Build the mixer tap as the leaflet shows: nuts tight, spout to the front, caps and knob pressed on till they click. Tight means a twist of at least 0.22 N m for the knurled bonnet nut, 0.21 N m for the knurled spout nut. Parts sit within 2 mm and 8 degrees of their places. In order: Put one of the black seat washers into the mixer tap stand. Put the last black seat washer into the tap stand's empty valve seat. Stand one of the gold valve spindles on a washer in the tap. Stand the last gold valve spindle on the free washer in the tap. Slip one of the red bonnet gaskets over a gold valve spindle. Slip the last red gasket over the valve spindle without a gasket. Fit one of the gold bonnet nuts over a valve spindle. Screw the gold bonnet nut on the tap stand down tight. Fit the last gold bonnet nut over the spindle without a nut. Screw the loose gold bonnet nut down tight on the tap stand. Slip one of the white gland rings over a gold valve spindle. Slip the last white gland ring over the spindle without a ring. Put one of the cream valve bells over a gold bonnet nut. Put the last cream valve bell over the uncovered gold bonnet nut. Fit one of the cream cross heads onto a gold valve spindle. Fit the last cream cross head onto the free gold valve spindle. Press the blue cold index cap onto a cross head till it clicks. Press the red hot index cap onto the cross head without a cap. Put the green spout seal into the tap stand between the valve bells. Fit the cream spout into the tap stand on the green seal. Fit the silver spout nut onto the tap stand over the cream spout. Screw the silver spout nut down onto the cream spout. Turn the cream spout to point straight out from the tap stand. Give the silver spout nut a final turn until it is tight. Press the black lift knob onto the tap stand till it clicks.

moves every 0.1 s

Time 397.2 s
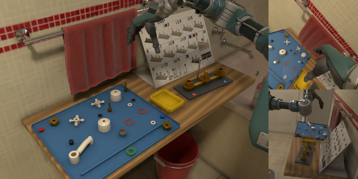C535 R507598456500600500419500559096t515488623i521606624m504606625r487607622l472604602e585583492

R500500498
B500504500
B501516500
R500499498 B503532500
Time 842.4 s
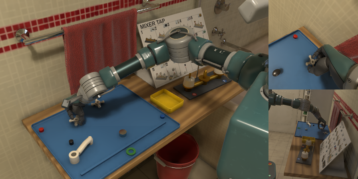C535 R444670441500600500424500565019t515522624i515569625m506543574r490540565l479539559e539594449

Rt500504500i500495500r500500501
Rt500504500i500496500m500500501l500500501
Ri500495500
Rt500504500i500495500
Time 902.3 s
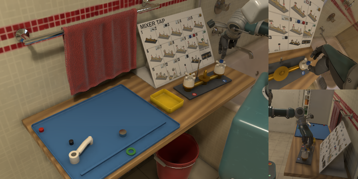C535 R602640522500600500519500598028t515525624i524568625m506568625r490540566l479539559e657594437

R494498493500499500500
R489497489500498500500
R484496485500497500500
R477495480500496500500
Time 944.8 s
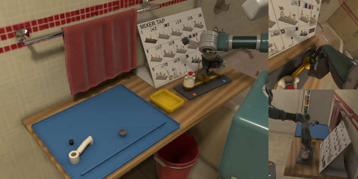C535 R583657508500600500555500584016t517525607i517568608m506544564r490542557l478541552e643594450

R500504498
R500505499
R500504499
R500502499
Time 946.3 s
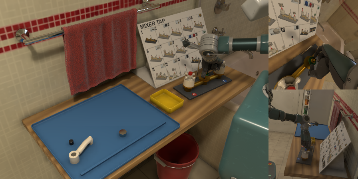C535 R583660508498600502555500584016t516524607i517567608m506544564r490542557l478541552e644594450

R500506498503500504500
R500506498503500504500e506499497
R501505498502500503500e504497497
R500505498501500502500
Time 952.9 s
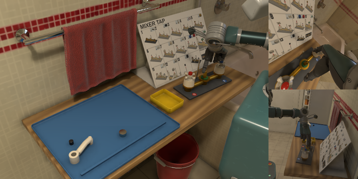C535 R584646507493600505555500584096t515489623i524602626m506606625r490540566l479539559e648595446

R497489494500499500500t500503501i500501499m500497500
R495483491
R490481488500498500500t500504501i500499500m500496500
R484486483500495499500t500506501i500503499m500499500
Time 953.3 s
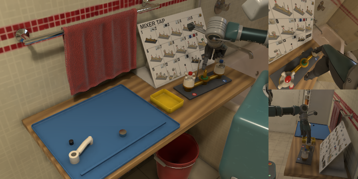C535 R581640504493600505553500585092t515492624i523598627m506602625r490540566l479539559e648594446

R478491478500492498500t500503500m500498500
R475496475499490498500t500502500i500502499m500496500
R474497474499489498500t500502500m500495500
R474498474499489498500m500496500
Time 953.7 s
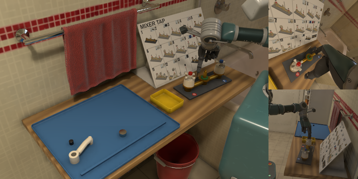C535 R571638494495600503540499591086t515496624i523596627m506598625r490540566l479539559e645592449

R473497474499489498500t500504500i501503498m500496500
R473497474499489498500i501504498
R473497473499489498500t500501500i501506498m500499500
R473497473499489498500t500505501i500504499m500497500r500500499l500501499
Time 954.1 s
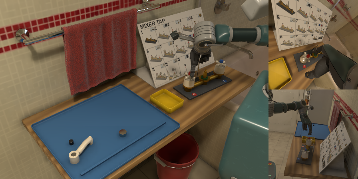C535 R560637484498600501526499597081t516499625i524596627m506595625r490540566l479539559e639590453

R473497473499489498500t499504500i500504498m500496500r500500501l500501500
R473499473499489499500i500498498m500496500r500500501
R472501473499489499500i500496498m500497500l500500501
R472502474500490499500t500501499i500495498m500498500
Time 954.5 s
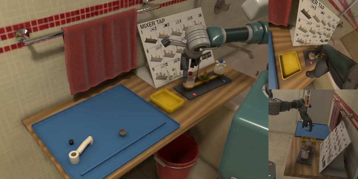C535 R549637473500600500511500599073t515503625i523593626m506591625r490540566l479539559e630587458

R471502474500490500500t501500500i500500499m500499500e474490510
R470501475500489500500t500506500m500496500r500500498l500500499
R470500475500489500500t500502500i500497500m500498500r500500499l501500500
R470502474499489500500t500502500i500498500m500499500
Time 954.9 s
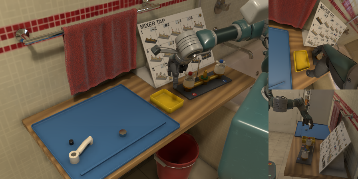C535 R537638463500600500496500600068t515507624i523591625m506588625r490540565l479539559e618582463

R470503474500489500500t500506500i500494500m500497500r500500499l500500499
R469503474500489501500t500501500m500499500r500500501l500499500
R469503474500489501500t500503500i500497500m500498500r499500500l500499500
R471504475500489500500t500498500i500498500r500500501l500500501
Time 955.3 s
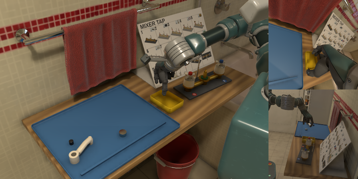C535 R524640453500600500480500598062t515510624i523587625m506586625r490540566l479539559e604579466

R472504475500489500500t500501500
R472503475500490500500t500505500i500497500m500497500r500500499l500501499
R471502475500490501500t500501500i500499500m500499500r500500501l501500500
R471503475500489501500t500505500i500497500m500497500r500500499l500500499e468494498
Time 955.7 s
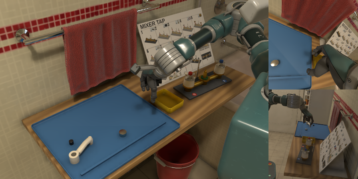C535 R512641444500600500466500594058t515512624i523585625m506584625r490540566l479539559e590578467

R471503475500489500500t500499500r500500501l500500501
R471502475500489500500t500503500
R470503475499489500500t500499500i501498500m500499500
R470503476500489500500t500503500i500498500m500499500
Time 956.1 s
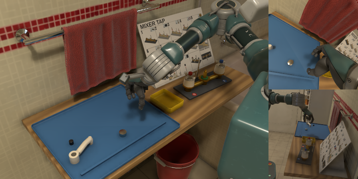C535 R500643434501600500452500588054t515513624i524582625m506582625r490540566l479539560e576576465

R469503476500489500500t499500500i500498500m500498500
R469503475500489501500t500503500r500500499l500500499
R469504474500489501500t500501500i500498500r500500499l500499500
R471504474500490501500t500503500m500499500
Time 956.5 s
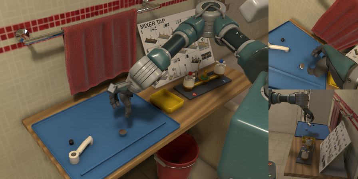C535 R489644426500600500440500580050t515515624i523580625m506581625r490540566l479539559e563577461

R471503474500490500500t500506499i500496500m500497499r500500498l500500498
R472502475500489500500t500500499i501500500m501500500r500500501l500501500
R472503476500489500500t500504500i500497500m500497500r500500499l500501499
R472503477500489501500t500498500i500499500r500500501l500500501
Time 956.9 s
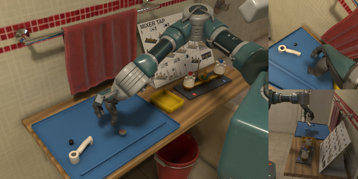C535 R476646415501600500428500569044t515519624i524578625m506578625r490540565l478539559e551578456

R472504476500489501500i499500500m500500501r500500501
R472505475500489501500t500498500i500499500m500499500
R471508475500490500500t500501500
R471511475500491500500t500506500i500497500m500497499r500500498l501500499e475506482
